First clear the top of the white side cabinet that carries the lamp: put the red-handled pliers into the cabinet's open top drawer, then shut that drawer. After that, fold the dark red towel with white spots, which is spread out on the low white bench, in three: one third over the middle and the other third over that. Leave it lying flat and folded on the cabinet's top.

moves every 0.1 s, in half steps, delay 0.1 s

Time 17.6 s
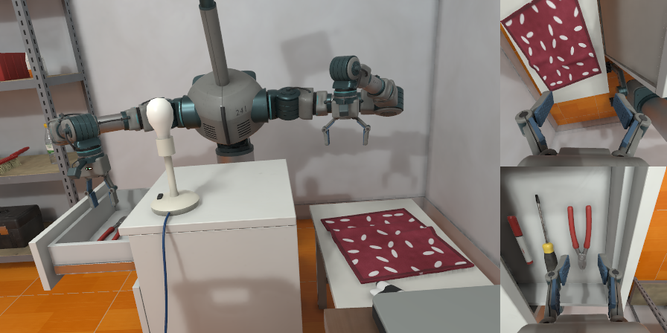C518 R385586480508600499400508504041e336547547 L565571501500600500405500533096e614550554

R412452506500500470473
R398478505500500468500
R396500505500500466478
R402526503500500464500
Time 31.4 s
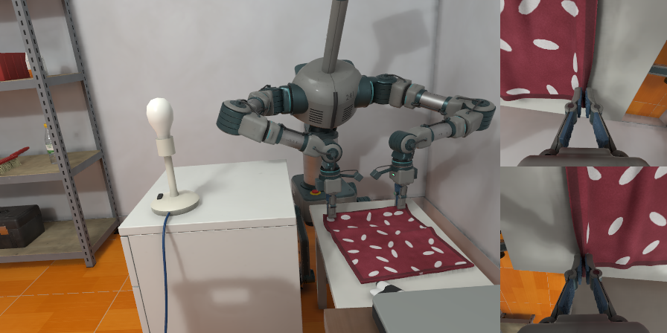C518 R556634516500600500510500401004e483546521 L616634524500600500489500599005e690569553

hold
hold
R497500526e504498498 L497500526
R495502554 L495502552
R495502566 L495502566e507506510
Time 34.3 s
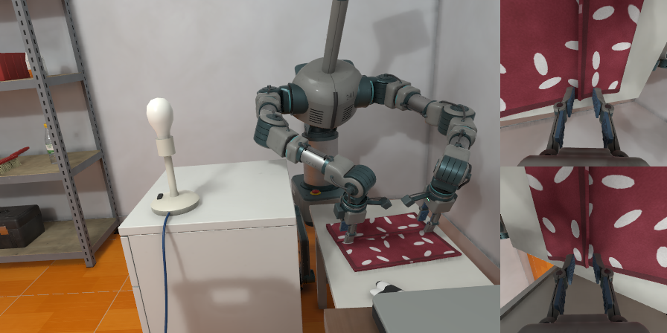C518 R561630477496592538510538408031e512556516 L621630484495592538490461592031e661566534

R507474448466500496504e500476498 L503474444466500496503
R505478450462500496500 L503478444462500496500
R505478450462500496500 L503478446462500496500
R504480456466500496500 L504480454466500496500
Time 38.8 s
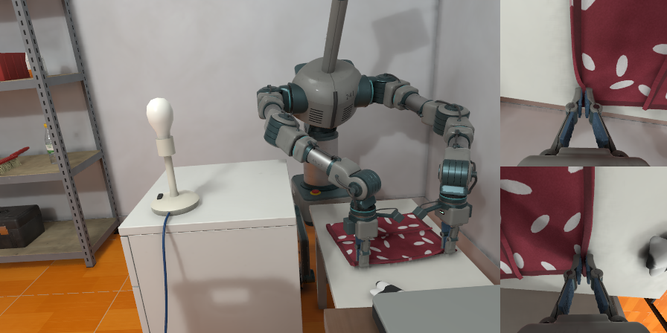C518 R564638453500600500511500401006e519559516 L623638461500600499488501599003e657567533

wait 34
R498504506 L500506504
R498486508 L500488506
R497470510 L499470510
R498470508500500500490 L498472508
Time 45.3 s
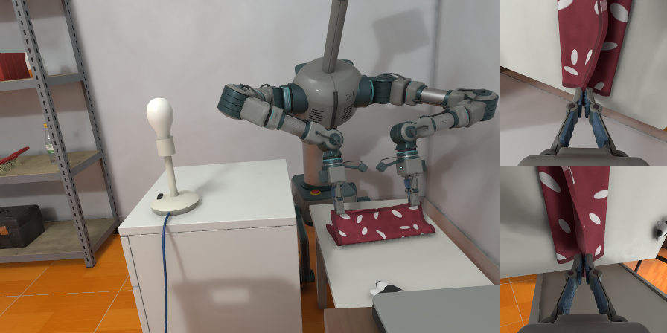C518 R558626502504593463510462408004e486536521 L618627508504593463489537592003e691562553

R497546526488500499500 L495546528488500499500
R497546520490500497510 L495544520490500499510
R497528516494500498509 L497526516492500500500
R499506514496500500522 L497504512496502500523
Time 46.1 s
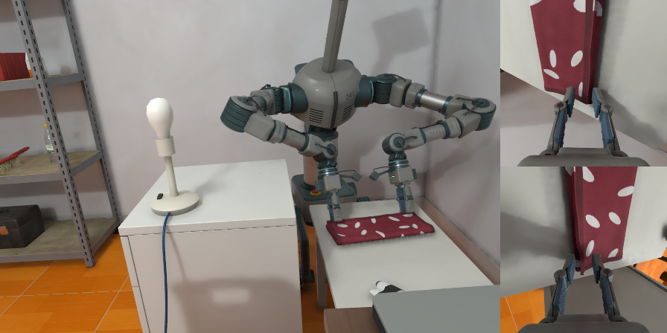C518 R557632510505590457510457410029e487543520 L617632517504590457489543589030e692568555

R497464526516508501500 L497464526516492503500
R497464512526514499503 L499464512526486505503
R498468492530518500500 L502468494530482508500
R497478476530520500506 L507476478530478509506
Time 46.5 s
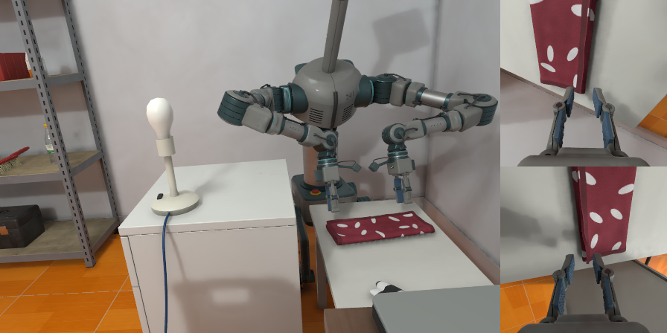C518 R557625512502596471501471404032e485538522 L617626518504596472480529594033e692563554

R496486460528524497500 L512484465526474507500
R493492448524530497508e504504498 L516492455524470505507
R491496439520532499500e510510495 L520496451522470505500
R491498437518530499505e508516494 L521498449518470507505
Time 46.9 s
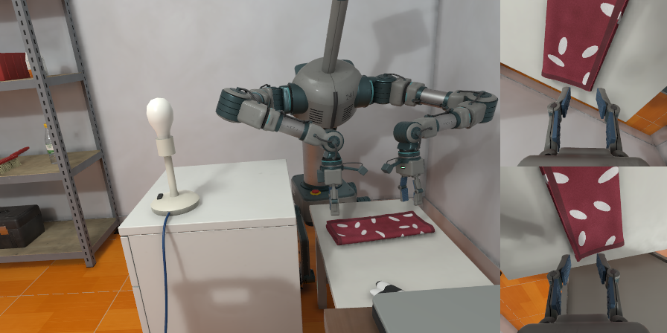C518 R556624499499600492478492403048e484537522 L621624507502600493456507590047e690562551

R491498447516526497500e510518495 L518498453514472507500
R494498458512528497500 L516498463512472505500
R497498476506552498500 L509498480506448502500
R498498494502580500500e508504496 L502498496500420500500e494506496
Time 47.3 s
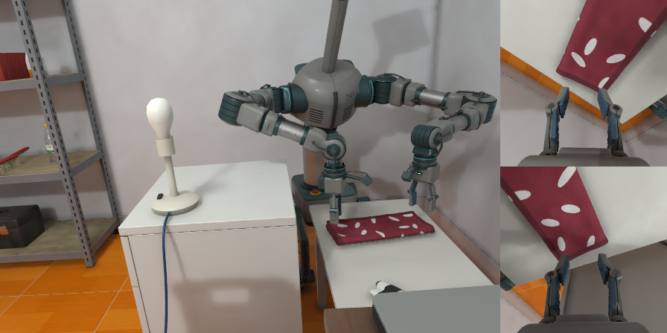C518 R555624491500600500454500411050e486540521 L624624501500600501434499575050e688563550

R498496502500594500500 L500496502498406500500
R500496502500596500500e506498498 L500496502498404500500
R500498502500596500500 L500498502500404498500
R500498502500590500500 L498496502500410498500
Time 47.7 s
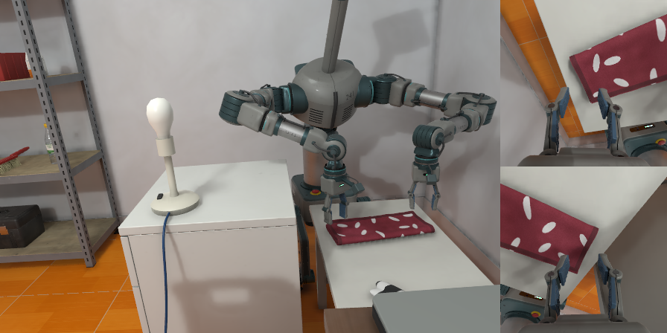C518 R555624491500600500407500464050e486539521 L624624501500600500401500513049e688564550

R498498502500556500500 L498496502500444500500e496504496
Re504500498
hold
L500496502498500500500
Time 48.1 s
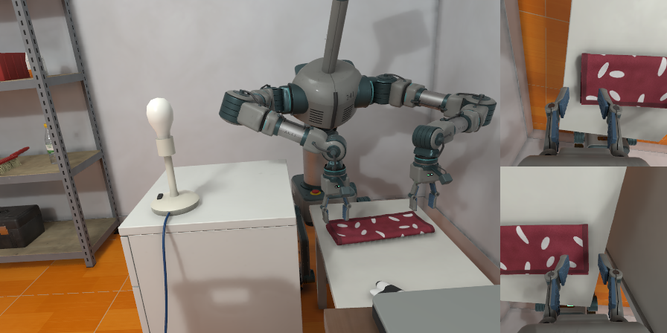C518 R554624491500600500401500488050e486538521 L624624501500600500401500489050e688564550

R500496502500500500500
hold
hold
hold
L500494500
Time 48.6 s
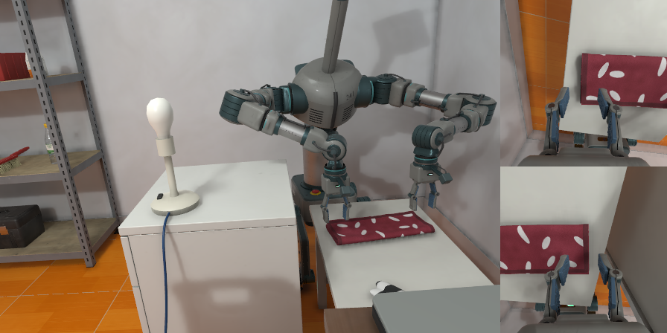C518 R555624491500600500401500489050e486538521 L624624501500600500401500488049e688564550

hold
hold
hold
R498514504500500492500 L498514500499500510500
R498532506501500484500 L496530498499500520500
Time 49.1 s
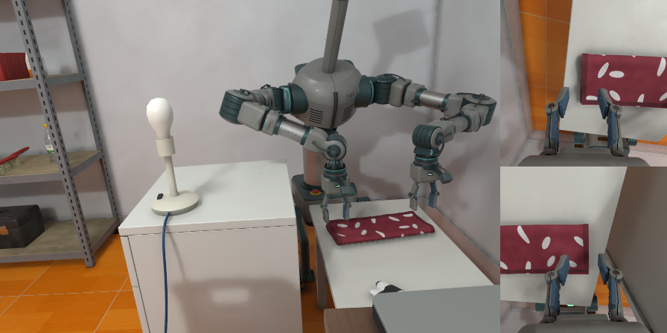C518 R555624491501600500401501488050e485539521 L624624500499600499401498488050e689565551

R500540506501500482500 L496540500497500522500
R500540504501500484500 L498542500497500520500
R500540504501500490500 L498540500497500514500
R500536502e506526496 L498536502
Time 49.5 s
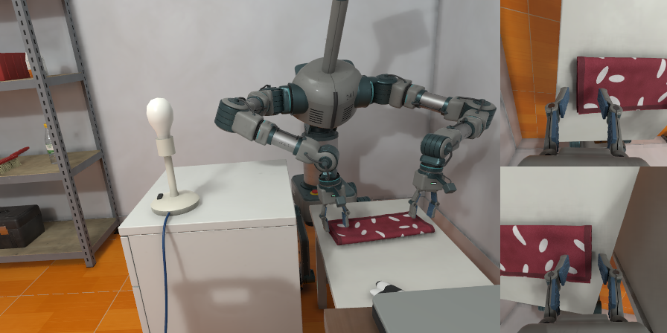C518 R554634492512599501401512488050e481547522 L623634500484599499402483489049e691571555

R502524502500500498500e512516495 L496524502
R504512502500500498490 L494512502500500500490
R506504502 L492508502
R508504502500500500483 L490508501500500502479
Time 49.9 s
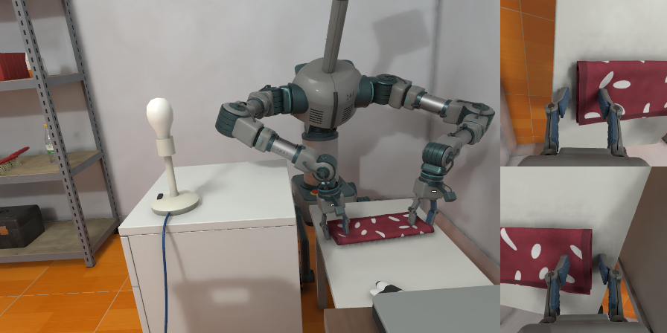C518 R556638492514599501402514488041e482549522 L622638500483598498402483488042e690573555

R506504502 L490510501
R504504502500500502490 L492510502502500500490
R504506502500500502490 L490510501502500500490
R502508502500500502490 L492510502500500500490
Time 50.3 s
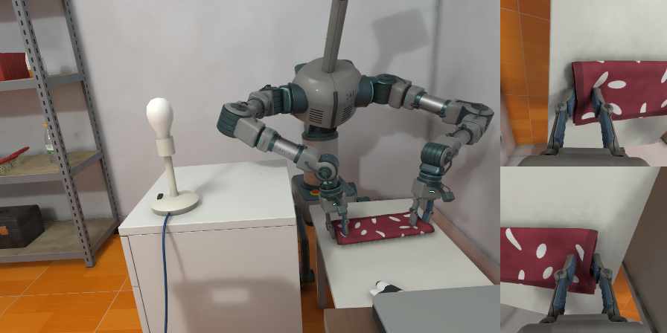C518 R558638493515599501402515488022e484549521 L620638499481598498402481489022e689573554

R502508502502500502490 L494512502500500498490
R500508502502502504491 L494512502502500498491
R498510502500502504492 L496512502502500498492
L498512502502500498493
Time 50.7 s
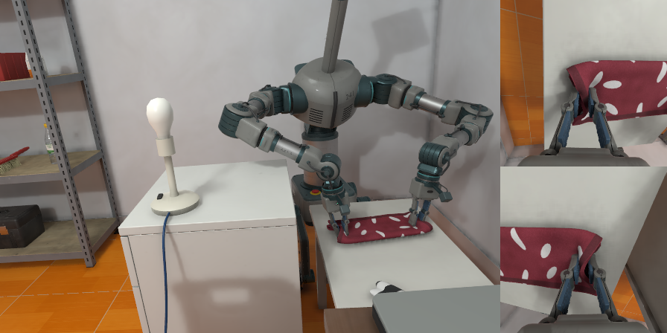C518 R559638493515599501402515489011e485549521 L619637499481598497403481489012e689573554

hold
R494508500502500502494 L500510504500500496494
R494494500502500502494 L500498504500500496494
R494478502 L500482502
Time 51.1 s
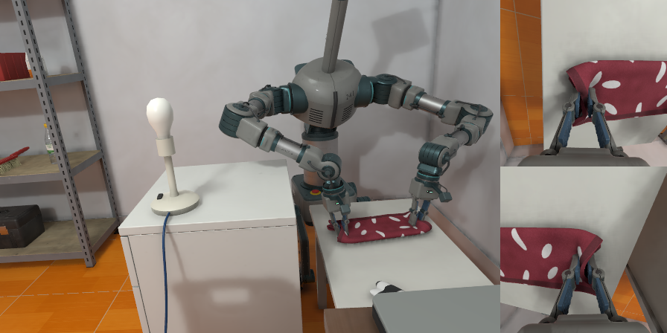C518 R559638493515599502402515489010e484549521 L619637499481598497402481489010e689573554

R496454502 L500456502
R498438502e498466502 L500440502e502470492
R498454502e504476500 L500454502
R498482502500500502500 L502482502
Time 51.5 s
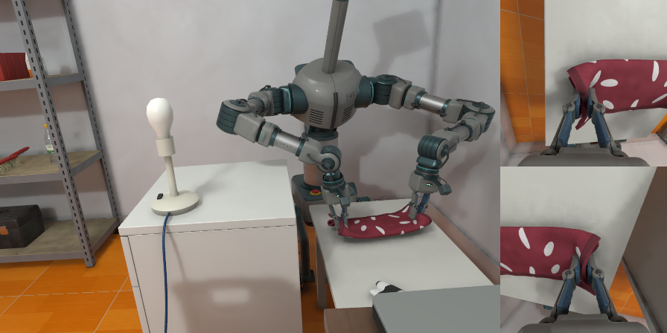C518 R559629493514599501402514489009e483543521 L618629499482598497402482489010e690569553

hold
hold
hold
hold
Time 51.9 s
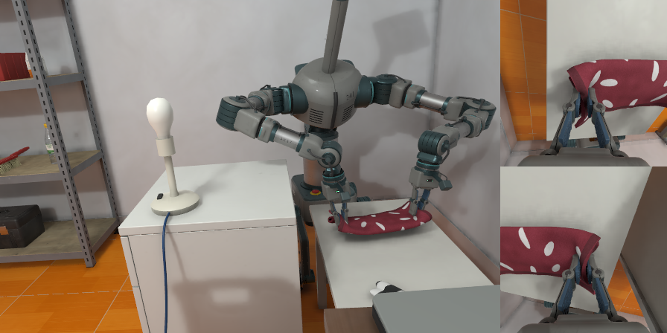C518 R559628493514599502402514489009e483543521 L619628499482598498402482489010e690568553

hold
hold
R496472502500500500500 L498472502500498500500
R492444504500500498500 L496444502
R490418503500500496500 L494418504500500500500
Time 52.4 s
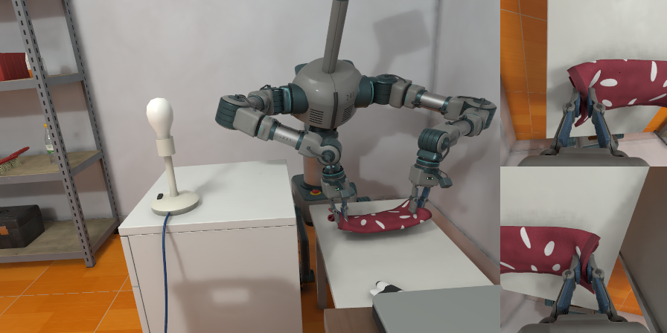C518 R558623493515599501402515489009e481540523 L618623499481598497402481488010e690566553

R488406505500500496500e477464515 L492406506500502502500
R486402505502500494500e475458519 L490400505
R484400507502500494500 L488400505502500502500
R480400509502502494500 L484400505502500504500
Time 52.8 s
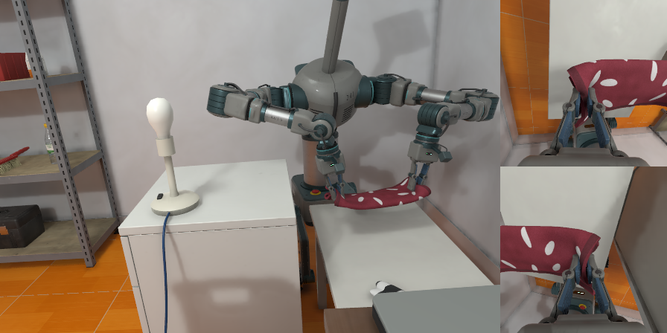C518 R555600494520598502403520489009e474531527 L615600501479598497403479489010e690558551

R476400509502502492500 L480402507500500508500e491460488
R469402510501500490500 L473402511500500508500
R465404514501500490500 L471404513499502510500
R463406514503502488500e464482532 L469406512499502512500e491488490
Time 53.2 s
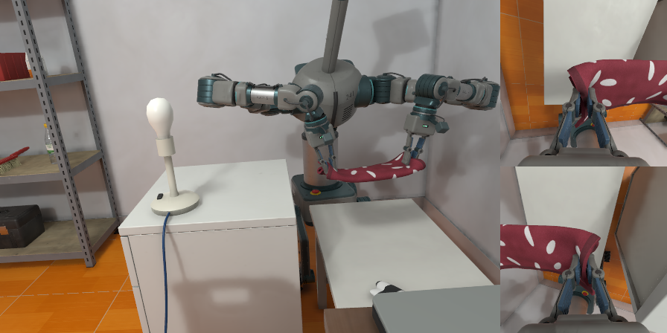C518 R550582496526597502404526490009e465526535 L611582502474596497404473490010e689550549

R463408514503502488500e466482532 L467408512499500512500e485468485
R467420514503500490500 L471420513499500510500
R473438511502500492500 L478436509500502508500
R486462505 L488462505
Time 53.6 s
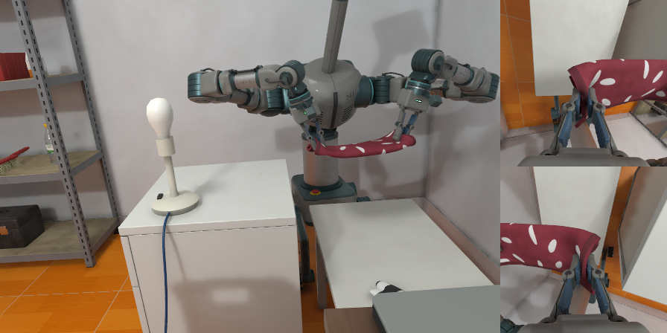C518 R543564499534594503406534491009e458523542 L604565505466594497406466491010e686544546

L498486504500500502500
L502496502
hold
hold
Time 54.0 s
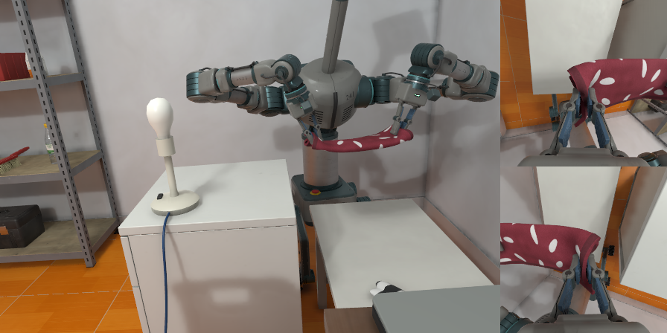C518 R543564499534594503406534491009e458523542 L604564505466594497407466491010e686543546

hold
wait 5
B500495499
B501486497
B501474495
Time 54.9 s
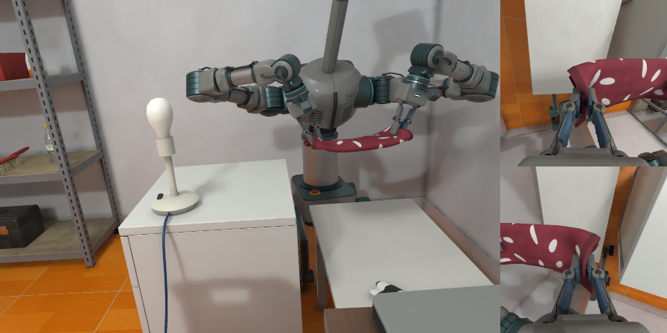C518 R539563499533594503406533492009e455523542 L601564504465594497407465492010e683543545

B501464493
B501455491
B501447488
B502442487
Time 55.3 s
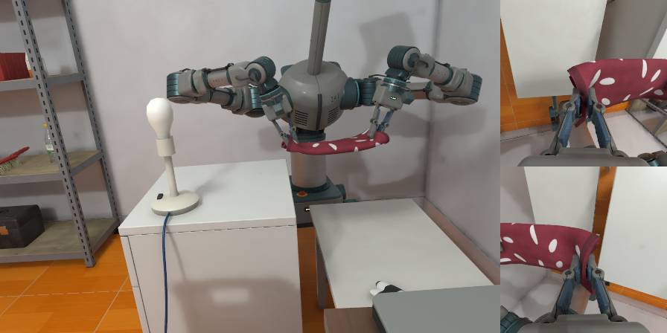C518 R517564498534594502406534494009e433523544 L578564501466594498406465494010e660543539

B502438486
B502436486
B501434486
B501435486
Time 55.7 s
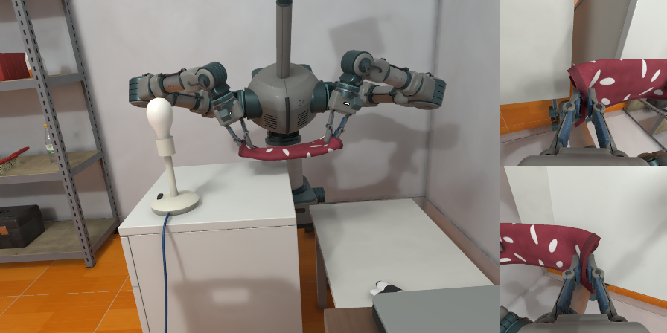C518 R479564497534594501406534498009e402523546 L540564497466594499406466498010e629543533

B502438486
B502443487
B501449489
B501457490
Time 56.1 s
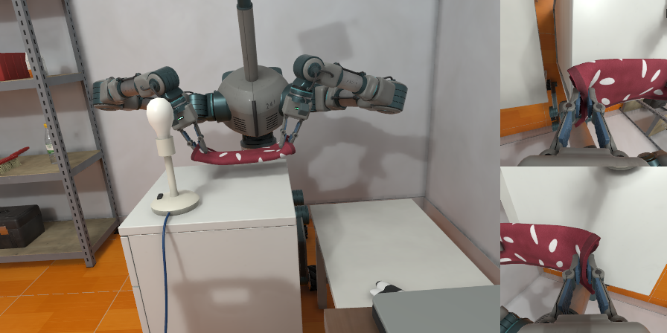C518 R452564497535594500406535501009e373523549 L513564496466594501406466501010e600543528

B501467492
B501477495
B501488497
hold
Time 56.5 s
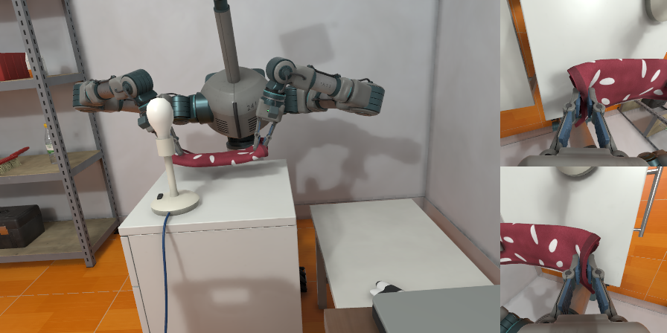C518 R439564498534594499406534503009e362522551 L500564495466594501406466503010e588543526

hold
hold
hold
hold
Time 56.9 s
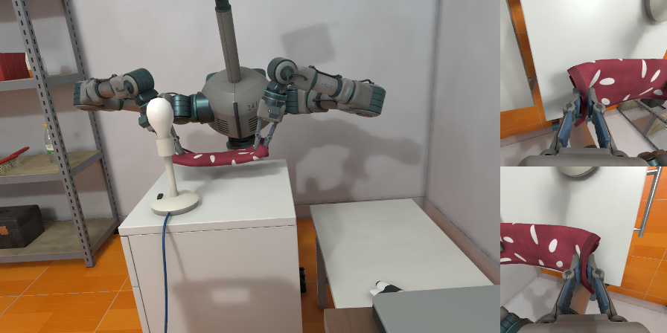C518 R440564498534594499406534503009e361522551 L501564495465594501406465503010e588543526

hold
hold
hold
hold
R504524504500502504500 L502524502500502496500
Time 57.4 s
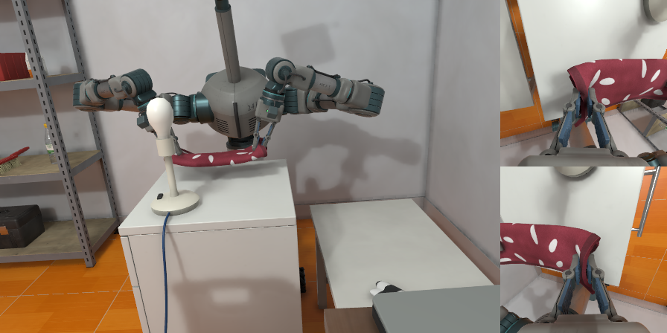C518 R439564498534594499406534503009e361523551 L501564495466594501406466503010e587543526

R504548506500502508500 L502548504500502492500
R504556504499502512500 L504556504499502488500
R502548504499502514500 L504546502499502486500
R500540504501502516500 L504538502499502484500
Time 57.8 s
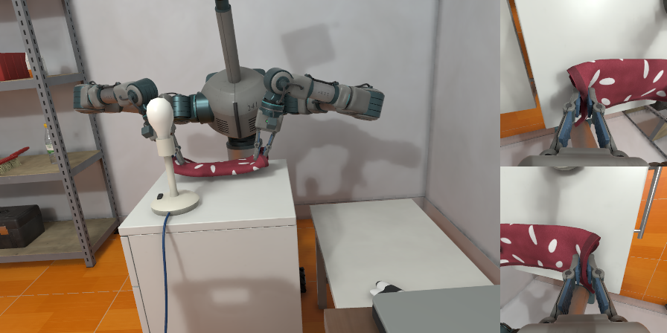C518 R440574498528596499404528504009e362525549 L501574496472596501404472504010e586547525

R496530502501500516515e517494483 L504530502499500484514
R490512503499500514500 L510514503499500488500
R486496503499500510532 L516498503498500492533
R486494503500500508500 L518494501498500492500
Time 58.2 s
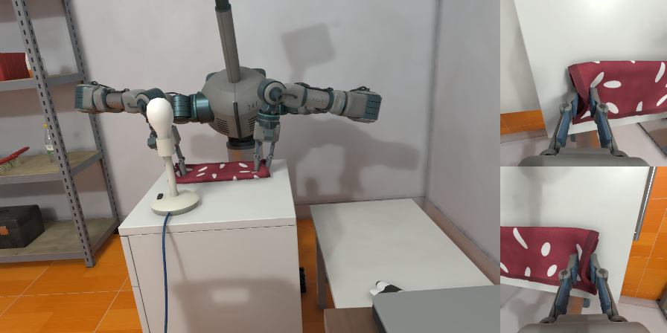C518 R438579499518598499402518504034e364524547 L503579496482598501402482504034e585547524

R486494501500500506500 L516494499500500492500
L510494501
hold
hold
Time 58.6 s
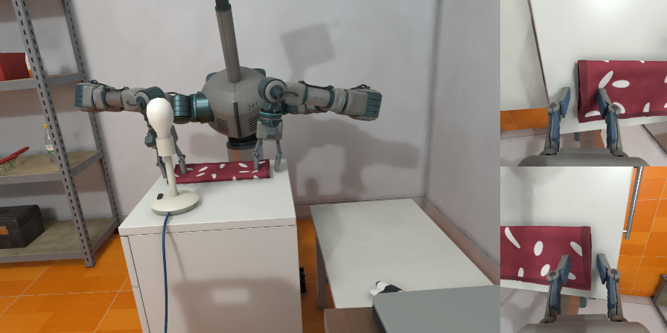C518 R436579499515599499401515504046e364523548 L505579495485599501401485504046e585546524

hold
R490478503500500504506 L510478503498500496506
R482456507501500510523 L520456505498500492522
R479438519501500512500 L523436519499500490500e498458502
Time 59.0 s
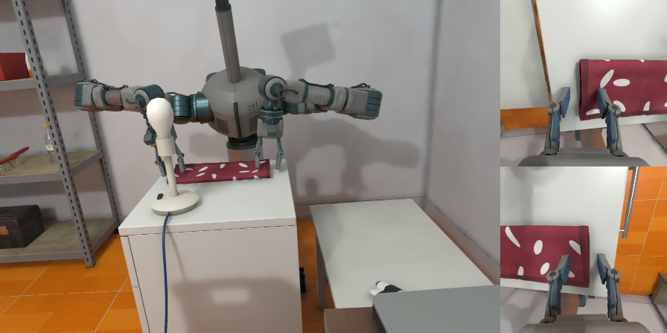C518 R433573500511599499401511504063e364521549 L508573496489599500401489504063e585543525

R482428535501500512530e500484508 L522426533501500488530e502436508
R484422543499500512500e497484512 L520422541501500488500e503420516
R488424545499500510518 L518422543501500490519e501420520
R490434542501500510500 L514434539500502492500e499436518
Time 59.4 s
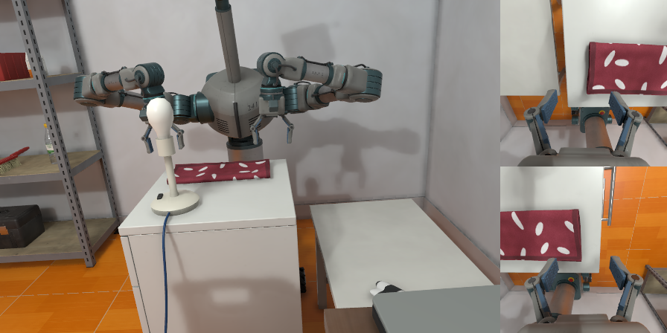C518 R430559507504600499400504504092e363516553 L512559504497600500400497504093e587527528

R492452532504500508500e506488500 L510450531500500492500e499452516
R497472518e506490500 L507472518e498470508
hold
hold
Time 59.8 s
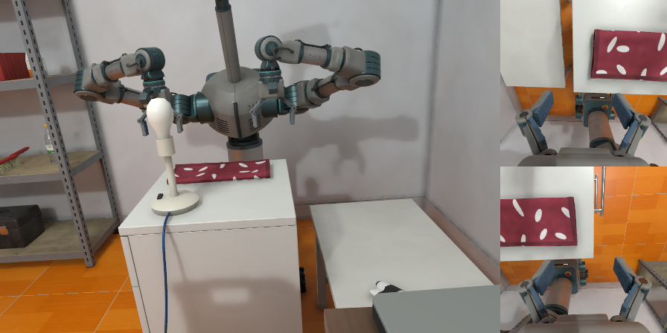C518 R429553512500600500400500505096e363513555 L513553508500600500400500504096e587520531

hold
hold
hold
hold
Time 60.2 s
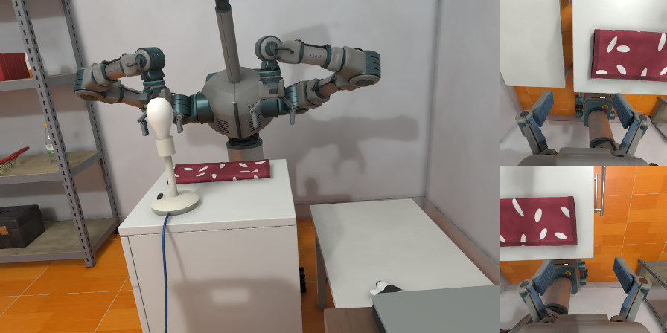C518 R429553511500600500400500504096e363513555 L513553508500600500400500504096e587520531

hold
hold
hold
hold
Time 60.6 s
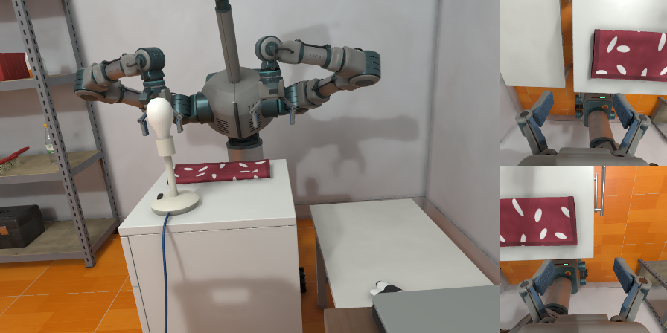C518 R429553511500600500400500504096e363513555 L513553508500600500400500504096e587520531

hold
hold
hold
hold
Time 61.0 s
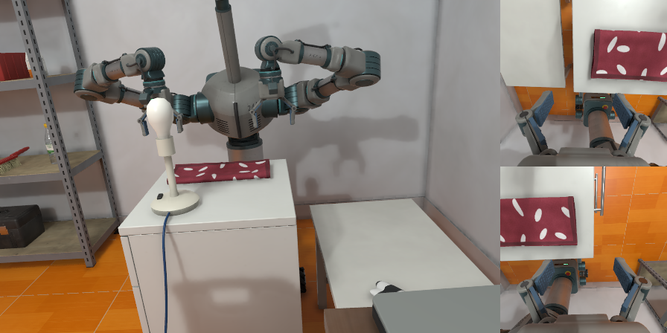C518 R429553511500600500400500504096e363513555 L513553508500600500400500504096e587520531

done
